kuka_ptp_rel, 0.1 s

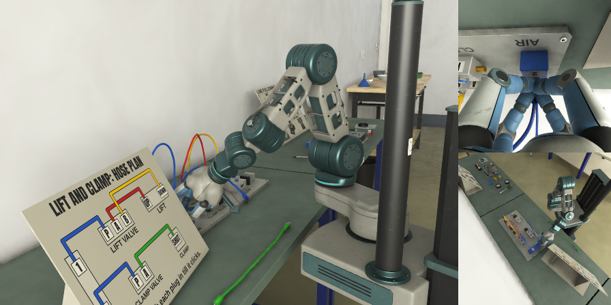R joints 13 -98 15 129 41 12 4, 464 304 66, 65 22 -72, 26 84 48, 5, tips 0 -10 153, 7 0 151, 0 14 155, -14 0 154. Torso joints 545. Base. Camera -464 916 521, 74 -62 -26, -65 -76 -3

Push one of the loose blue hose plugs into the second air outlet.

PTP_REL {A1 -0.21, A2 3.10, A3 -0.36, A4 -2.80, A5 -3.38, A6 4.40, A7 -2.95}
GRIP(0.0)
